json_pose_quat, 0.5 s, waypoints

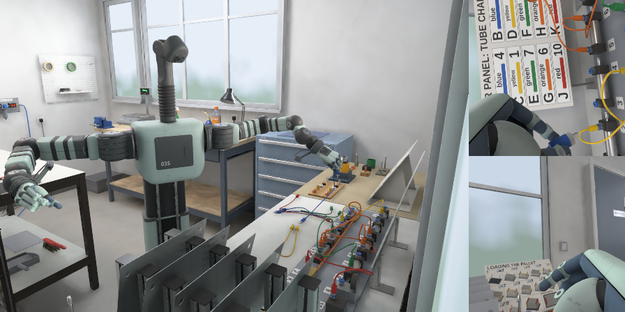R 446 -388 318, 56 72 -41, 81 -37 46, 17, tips 12 19 104, 13 60 105, 6 36 62, -8 34 55. L 322 630 236, 5 64 -77, -100 -1 -8, 3, tips 16 -27 105, 13 -47 106, 5 -38 53, -8 -36 46. Base. Camera 1314 -287 632, -88 40 -25, 41 91 -1
{"right": {"position": [0.446, -0.388, 0.318], "rotation": [0.101, -0.633, -0.553, -0.533], "gripper": 0.017, "thumb": [0.012, 0.019, 0.104], "index": [0.013, 0.060, 0.105], "middle": [0.006, 0.036, 0.062], "ring": [-0.008, 0.034, 0.055]}, "left": {"position": [0.322, 0.630, 0.236], "rotation": [0.264, -0.680, 0.651, 0.213], "gripper": 0.003, "thumb": [0.016, -0.027, 0.105], "index": [0.013, -0.047, 0.106], "middle": [0.005, -0.038, 0.053], "ring": [-0.008, -0.036, 0.046]}, "base": [0.000, 0.000, 0.000]}

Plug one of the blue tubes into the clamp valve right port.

{"right": {"index": [0.012, 0.059, 0.105], "middle": [0.006, 0.036, 0.061]}, "left": {"position": [0.340, 0.682, 0.138], "rotation": [0.268, -0.677, 0.619, 0.293], "gripper": 0.000, "thumb": [0.016, -0.051, 0.095], "index": [0.018, -0.024, 0.095], "middle": [0.005, -0.037, 0.053], "ring": [-0.008, -0.036, 0.047]}}
